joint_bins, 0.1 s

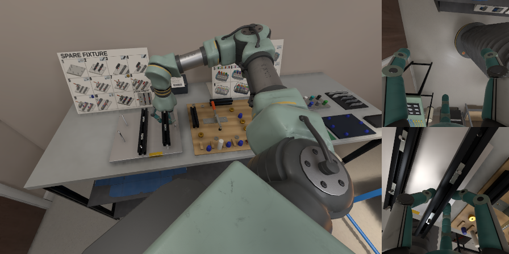R joints 104 50 -114 108 -114 88 -25, 485 -281 84, 5 -1 -100, -58 -82 -2, 29, tips 0 -30 147, 18 10 144, -12 11 144. L joints -3 127 24 125 -79 100 -80, 307 333 323, 0 0 -100, 0 -100 0, 142, tips 0 82 147, 71 -41 147, -71 -41 147. Torso joints 379. Base. Head -43 49. Camera 83 -53 550, 48 -45 -75, -68 -74 0

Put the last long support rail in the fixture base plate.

127 128 128 128 128 128 128 24 128 128 128 128 128 128 128 128 128 128 128 128 128 128 128 128 255 128 128 128 128 128 128 128 128 128 128 128 128 128 128 128
